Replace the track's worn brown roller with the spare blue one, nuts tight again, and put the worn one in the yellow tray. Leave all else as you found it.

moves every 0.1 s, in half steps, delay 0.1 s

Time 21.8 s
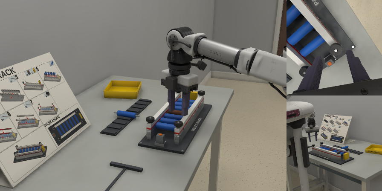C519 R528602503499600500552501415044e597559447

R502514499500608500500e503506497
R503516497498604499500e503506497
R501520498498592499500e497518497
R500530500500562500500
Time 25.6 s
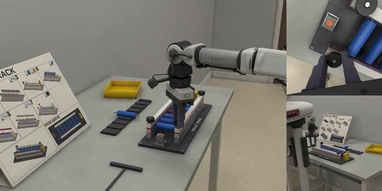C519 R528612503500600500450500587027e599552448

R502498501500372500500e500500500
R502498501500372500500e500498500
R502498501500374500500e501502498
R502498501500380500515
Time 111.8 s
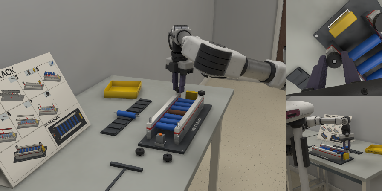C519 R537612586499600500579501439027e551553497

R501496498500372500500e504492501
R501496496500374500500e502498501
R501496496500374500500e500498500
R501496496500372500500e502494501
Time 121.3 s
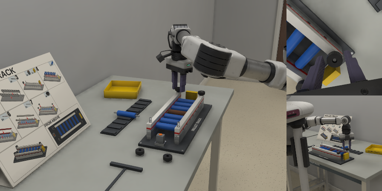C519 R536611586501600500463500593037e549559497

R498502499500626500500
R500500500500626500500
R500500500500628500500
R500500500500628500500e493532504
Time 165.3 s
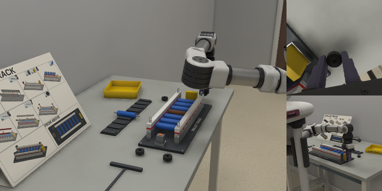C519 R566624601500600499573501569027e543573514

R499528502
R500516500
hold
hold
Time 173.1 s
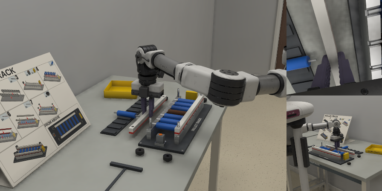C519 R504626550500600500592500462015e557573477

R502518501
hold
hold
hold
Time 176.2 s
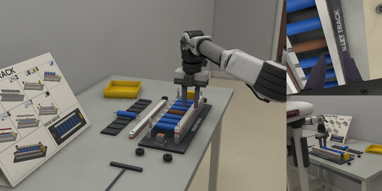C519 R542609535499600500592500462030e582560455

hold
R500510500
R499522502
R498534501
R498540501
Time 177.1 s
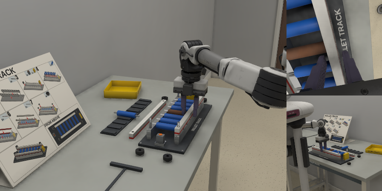C519 R541617535500600500592500462030e581564454

R500500500
R500500500500500500470
hold
R500500500
hold
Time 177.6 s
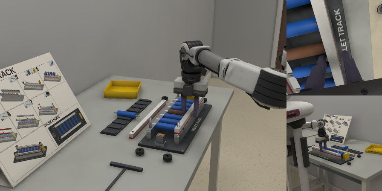C519 R541617535500600500592500462025e581564454

hold
hold
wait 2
R500494500
R500486500
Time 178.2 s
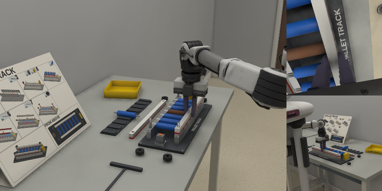C519 R541617535500600500592500462015e581564454

R500476500
R502472501
R502466501
R501464502
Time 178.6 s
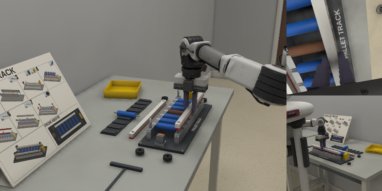C519 R542612535500600500592500462015e582562454

R500460500
R500460500
R500474500
R500490500
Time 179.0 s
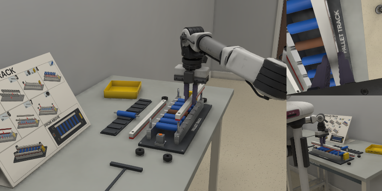C519 R542605535500600500592500462015e582558455

hold
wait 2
R486498492
R466498482
R436498469
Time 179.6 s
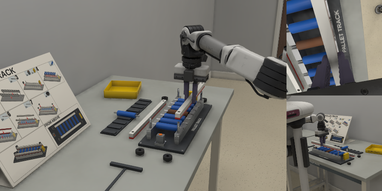C519 R540604534500600500592500462015e582559455

R414496458
R397494447
R390494441
R387494438
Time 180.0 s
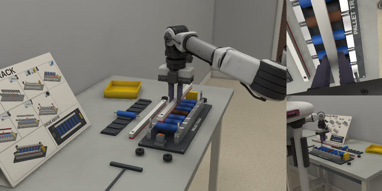C519 R522604525500600500592500462015e578561457

R385492435
R385492435
R387494438
R388496440
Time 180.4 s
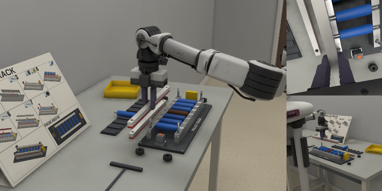C519 R499602513501600500592500462015e571561463

R393502444
R415520455
R437542467
R461564483
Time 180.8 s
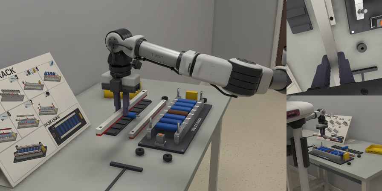C519 R480605503500600500592500462015e562564472

R478578491
R488584497
R493578496
R495560496
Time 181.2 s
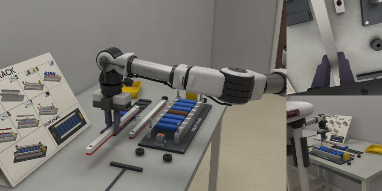C519 R476620501500600500592500462015e561572472

R497542497
R498524499
R501514498
hold
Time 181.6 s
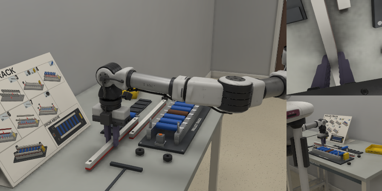C519 R475628500500600500592500462015e561575471

hold
hold
R500500500500500500515
hold
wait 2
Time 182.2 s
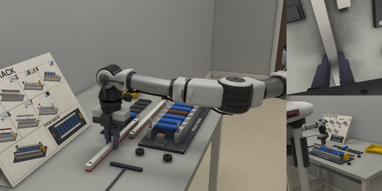C519 R475629500500600500592500462015e561575471

hold
hold
R500498500
R500490500
R502478501
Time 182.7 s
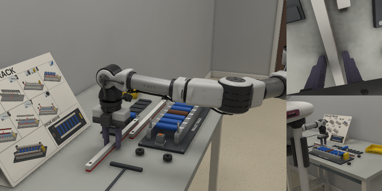C519 R475628500500600500592500462030e561575471

R500470500
R500464500
R499462502500494500500
R503456503500488500500
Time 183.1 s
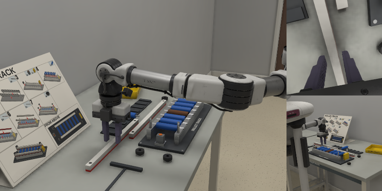C519 R475622500500600500593500462030e561571472

R507434506500476500500
R514414510500466500500
R533418528500456500500
R556442545500450500500
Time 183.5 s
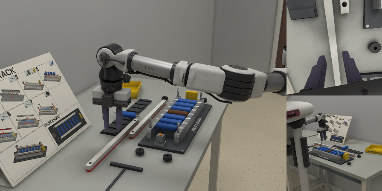C519 R477608502499600500598501480030e562563472

R579472565501444498500
R593490575501442498500
R599500581501440498500
R601498582500440500500
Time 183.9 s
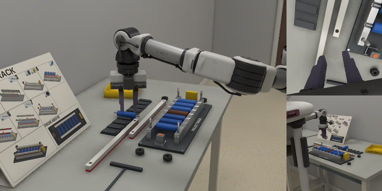C519 R491603513500600499599500514030e567560467

R603498582500438500500
R603500584502438499500e517480490
R603502582502438499500
R602504578502438499500
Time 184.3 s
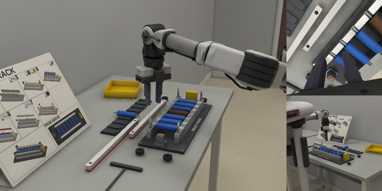C519 R514602531499600499581501558030e573554464

R591516566501438498500
R572530554501438498500e496496505
R546534536501448498500e487522502
R524528519502462499500e490526499
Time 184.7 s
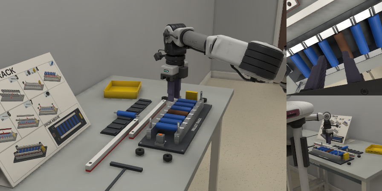C519 R530606544500600499550501587030e573552465

R508514507502480501500e496512499
hold
hold
R500502500
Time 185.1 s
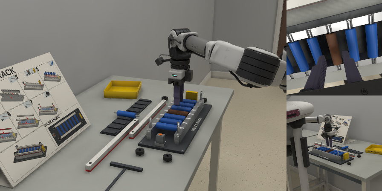C519 R532609545500600500538500592030e573553464

hold
R500508500
R500520500
R501536498
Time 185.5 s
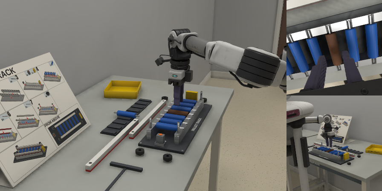C519 R532610545500600500539500592030e573554464

R502550499
R502548501
R500534500
R498518499
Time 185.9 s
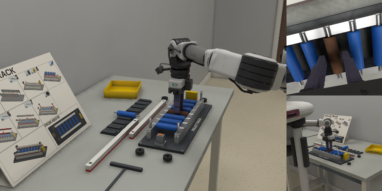C519 R532619545500600500539500592030e572558463

hold
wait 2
R500500500500500500470
hold
hold
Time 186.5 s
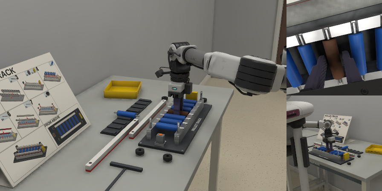C519 R532620545500600500539500592030e572558463

hold
hold
hold
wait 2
R500488500
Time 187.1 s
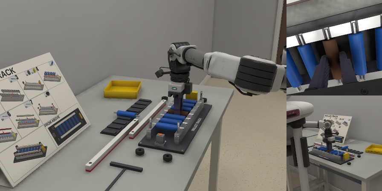C519 R532620545500600500539500592020e572558463

R500474500
R502462501
R502458501
R498458501500508500500
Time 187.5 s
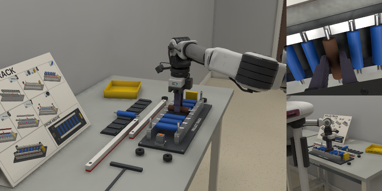C519 R532614545500600500539500592020e573555464

R493458510499518502500
R481454530500532506500
R470452554500542508500
R452466578500544508500
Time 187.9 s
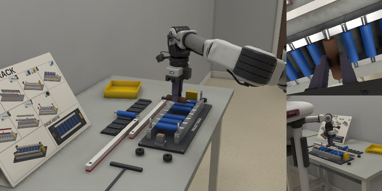C519 R529604550496600500556502583020e569552468

R442486593498540508500
R434498606498536508500
R434500612500536508500
R435500615500536508500
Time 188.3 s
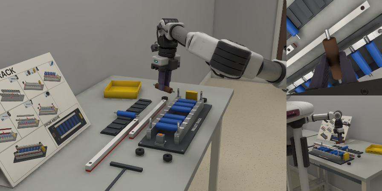C519 R516602571492600500576506565020e556552487

R435500615498536508500
R435502616497534510500
R435504616497534510500
R435506615497536510500
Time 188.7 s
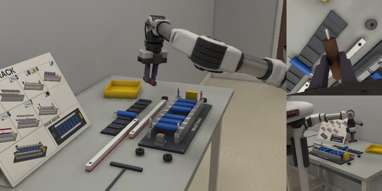C519 R504602594487599501589511544020e547554511

R436506613497536510500
R435504615497536510500
R433504616495534509500
R438510607495536509500
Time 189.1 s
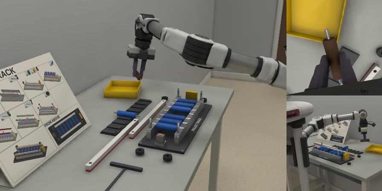C519 R491603617483599502597516520020e545557538

R446522593495536511500
R458538565495536511500
R471552542493534510500
R482550520496526507500
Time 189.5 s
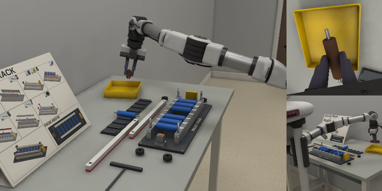C519 R482610631478597502597522495020e549563557

R491538510496518505500
R495518503
R499508502499504502500
hold
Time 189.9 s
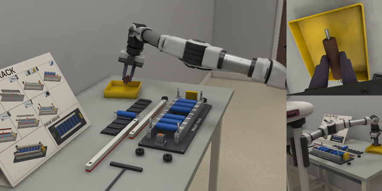C519 R481615633476597503596525487020e548566558

hold
hold
R500510500
R500522500
R500536500
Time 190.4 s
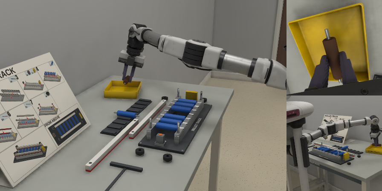C519 R481616633476597503596525487020e548567557

R500542500
R500540500
R500534500
R500522500
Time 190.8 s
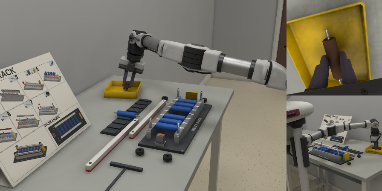C519 R481624633476597503596525487020e547570556

R501512498
R500506500
hold
hold
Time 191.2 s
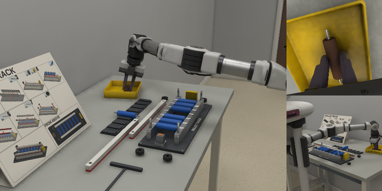C519 R481626633476597503596525487020e547571556

hold
R500498500500500500514
R500498500500500500505
R500500500
hold
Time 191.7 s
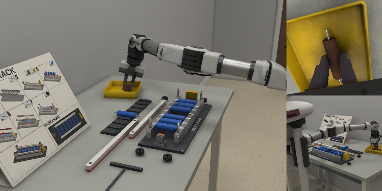C519 R481626633476597503596525487020e547571556

hold
hold
R500498500
R502486499
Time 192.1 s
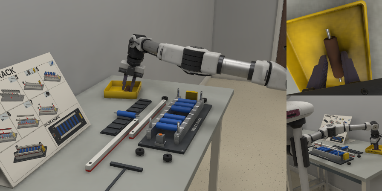C519 R481626633476597503596525487025e547571556

R506472500
R509462496
R512458495
R508456494501494498500
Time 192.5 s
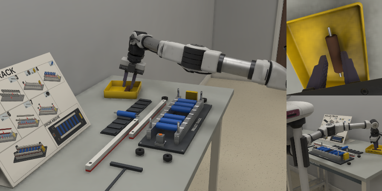C519 R483621632475597503596525487025e547567554

R504452495503486497500
R501438484504474493500
R500428465507464492515
R501438434507456490500
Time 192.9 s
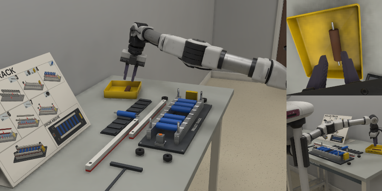C519 R483610630478598502598522499025e548562554

R499462404507454490500
R496486384507452490500
R499498375507450490500
R500504371505448489500
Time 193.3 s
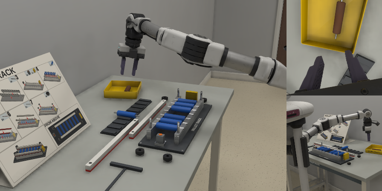C519 R483603610484599502594515532040e545558534

R501504369505448489500
R499504366505450489500
R500504365503450488500
R501506369501450488500e517506407
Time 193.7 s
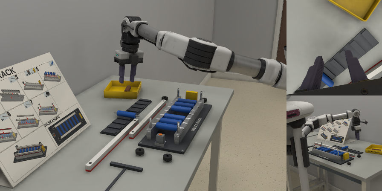C519 R483603584490600501577507563040e546557511

R501512382501450490500
R502530407501452490500
R504546437501456490500
R504548466500466492500
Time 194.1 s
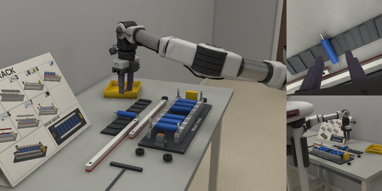C519 R483607562497600500551501586040e549560498

R503536484499476496500
R502518494
R501506498
hold
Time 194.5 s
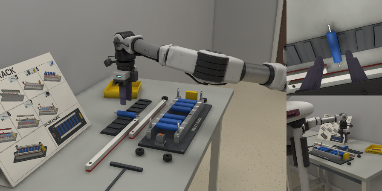C519 R484613559500600500538500592040e549562496

hold
hold
R500510500500500500496
R500522500
R500538500
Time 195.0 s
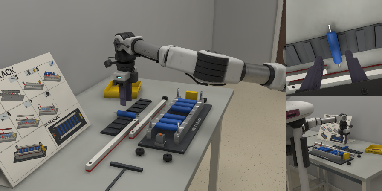C519 R484615559500600500538500592040e549563496

R501546502500500500506
R501548502
R502542501
R500530500
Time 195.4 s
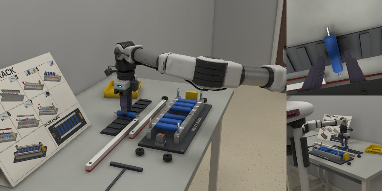C519 R484624559500600500538500592036e548567495

R500516500
R500506500
hold
hold
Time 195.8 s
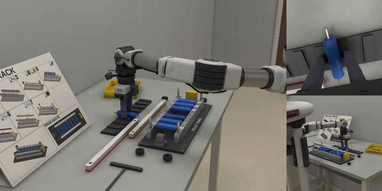C519 R484627559500600500538500592036e548568495

R500500500500500500464
hold
hold
hold
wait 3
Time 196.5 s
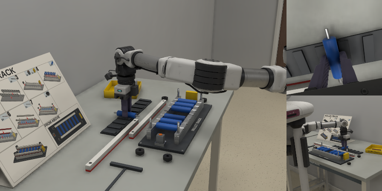C519 R484627559500600500538500592020e548568495

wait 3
R500490500
R500480500
R500472500
R500468500
